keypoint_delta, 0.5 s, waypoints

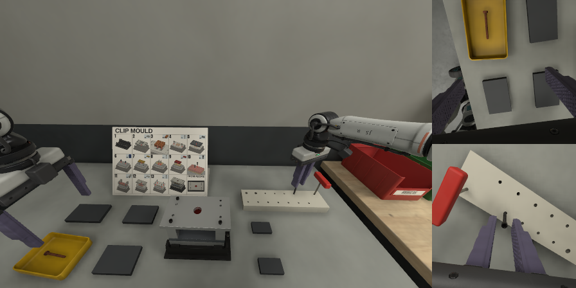R 331 430 417, 0 100 0, -92 0 -38, 24. L -400 350 231, 0 100 0, 3 0 100, 128. Base. Camera 527, 0 51 86, 100 0 0

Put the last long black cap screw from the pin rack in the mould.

R500500500478500491522500509 L500500501500500498500499498 B500500500
